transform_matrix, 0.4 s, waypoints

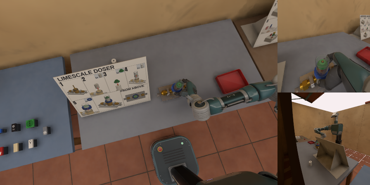R 506 -12 71, 38 39 -84, 72 -69 0, 50, tips 15 15 124, 23 79 125, 6 80 125, -10 41 57, -22 41 52. Base. Camera 324 248 832, 27 -5 -96, -24 -97 -1
matrix: 0.583 0.719 0.378 0.506 0.602 -0.695 0.393 -0.012 0.545 -0.001 -0.838 0.071; gripper: 0.050; thumb: 0.015 0.015 0.124; index: 0.023 0.079 0.125; middle: 0.006 0.080 0.125; ring: -0.010 0.041 0.057; little: -0.022 0.041 0.052
base: 0.000 0.000 0.000

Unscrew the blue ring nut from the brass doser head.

matrix: 0.391 0.886 0.252 0.507 0.742 -0.465 0.483 -0.012 0.545 -0.002 -0.838 0.071; gripper: 0.035; thumb: 0.017 0.045 0.117; index: 0.022 0.061 0.122; middle: 0.005 0.063 0.121; ring: -0.010 0.042 0.056; little: -0.022 0.042 0.051
